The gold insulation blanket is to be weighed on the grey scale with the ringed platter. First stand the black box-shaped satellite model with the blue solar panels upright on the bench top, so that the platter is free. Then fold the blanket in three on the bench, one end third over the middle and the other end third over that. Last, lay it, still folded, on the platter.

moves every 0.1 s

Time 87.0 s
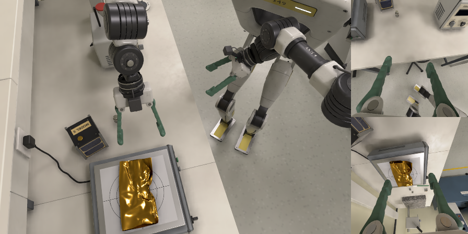C560 R469677336506591459597504523117e453608438 L526704406433574504506500600109e598629335

R494480532501500500500
R496486524
R498493512
R499498503
hold
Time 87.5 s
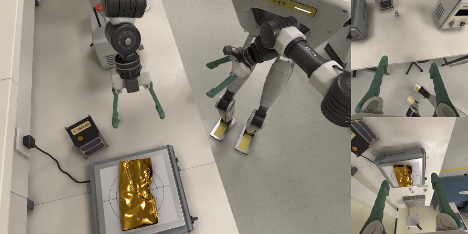C560 R468671345506591460597504523124e449603447 L526704406433574504506500600124e598629335

hold
hold
hold
hold
hold
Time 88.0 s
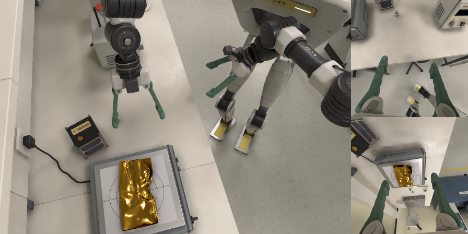C560 R468671345506591460597504523124e449603447 L526704406433574504506500600124e598629335

hold
hold
hold
hold
hold
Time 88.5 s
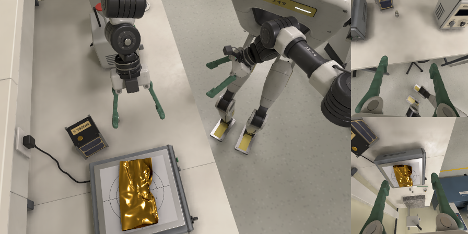C560 R468671345506591460597504523124e449603447 L526704406433574504506500600124e598629335

done
